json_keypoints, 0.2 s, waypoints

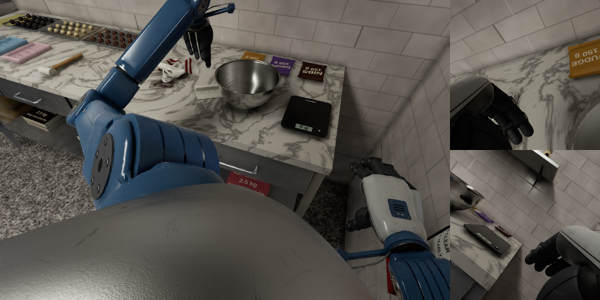R 524 245 59, 33 46 -82, 47 67 57, 136, tips 21 -15 175, 30 149 177, 6 149 178, -18 150 173, -40 147 146. L 363 939 154, 8 -3 -100, -24 -97 1, 46, tips 21 -33 177, 30 -100 178, 6 -100 178, -18 -101 173, -39 -104 155. Camera 84 79 593, 26 62 -74, 92 -38 0
{"right": {"points": [484.3, 189.4, 157.4, 487.1, 191.9, 14.2, 561.2, 297.3, 102.9], "thumb": [21.3, -15.5, 175.3], "index": [29.9, 148.5, 176.9], "middle": [5.7, 149.1, 177.9], "ring": [-17.8, 149.8, 172.7], "little": [-39.8, 147.1, 145.8]}, "left": {"points": [353.3, 942.5, 274.0, 354.7, 907.5, 154.6, 370.5, 971.4, 154.2], "thumb": [20.8, -32.7, 177.0], "index": [29.8, -99.6, 178.2], "middle": [5.7, -99.9, 177.9], "ring": [-18.1, -101.1, 172.8], "little": [-39.0, -103.7, 154.7]}}

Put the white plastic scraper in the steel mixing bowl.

{"right": {"points": [484.5, 189.4, 157.4, 487.4, 191.9, 14.2, 561.4, 297.2, 102.9], "thumb": [21.2, -15.4, 175.3], "index": [29.9, 148.4, 177.0], "middle": [5.6, 149.0, 177.9], "ring": [-17.8, 149.7, 172.7], "little": [-39.8, 147.0, 145.9]}, "left": {"points": [341.7, 949.9, 239.9, 347.2, 915.6, 120.4, 359.1, 980.1, 120.5], "thumb": [20.9, -32.6, 176.5], "index": [29.8, -99.8, 178.3], "middle": [5.7, -100.1, 178.0]}}
